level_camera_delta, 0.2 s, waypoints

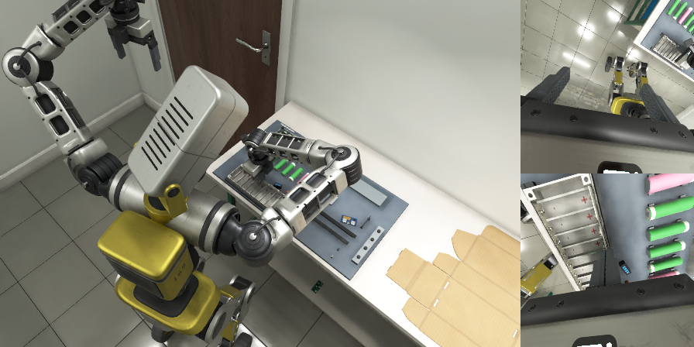R 22 1026 748, 8 99 9, 67 -12 73, 0. L -324 628 854, 0 100 0, 90 0 -44, 110. Base. Camera 1076, 1 80 60, 100 -2 0

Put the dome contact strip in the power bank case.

R501504502500499500500 L500500500 B500500500
